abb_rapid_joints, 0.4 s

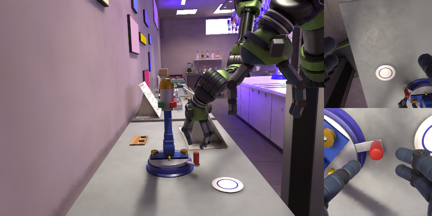R joints -44 19 70 -39 -96 -81, 479 73 125, 0 0 -100, -56 83 0, 42, tips 0 -30 145, 12 29 146, -12 29 147. L joints 39 15 110 37 -103 129, 487 461 320, 0 0 -100, 88 -47 0, 99, tips 0 59 145, 12 -57 147, -12 -57 147. Torso joints 842. Base. Camera 791 873 415, -22 -96 -18, -97 23 -4
T_ROB_R: MoveAbsJ [-44.5,19.2,69.9,-39.5,-96.0,-81.4], vmax, fine, tool0;
T_ROB_R: g_MoveTo 41.6;
T_ROB_R: Set_thumb [0.0,-29.8,145.2];
T_ROB_R: Set_index [11.5,29.1,146.5];
T_ROB_R: Set_middle [-11.5,28.7,146.5];
T_ROB_L: MoveAbsJ [38.5,15.1,109.6,37.5,-103.0,129.3], vmax, fine, tool0;
T_ROB_L: g_MoveTo 99.0;
T_ROB_L: Set_thumb [0.0,58.9,145.3];
T_ROB_L: Set_index [11.5,-57.3,147.0];
T_ROB_L: Set_middle [-11.5,-57.2,147.0];
Set_torso [841.6];
Set_base [0.0,0.0,0.0];

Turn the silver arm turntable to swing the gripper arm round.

T_ROB_R: MoveAbsJ [-44.3,19.6,67.2,-39.4,-94.0,-80.0], vmax, fine, tool0;
T_ROB_R: g_MoveTo 41.9;
T_ROB_R: Set_thumb [0.0,-29.9,145.2];
T_ROB_R: Set_index [11.5,29.3,146.4];
T_ROB_R: Set_middle [-11.5,29.1,146.4];
T_ROB_L: g_MoveTo 99.5;
T_ROB_L: Set_thumb [0.0,59.1,145.6];
T_ROB_L: Set_index [11.5,-57.6,146.9];
T_ROB_L: Set_middle [-11.5,-57.5,146.9];
Set_base [-0.2,0.2,0.0];
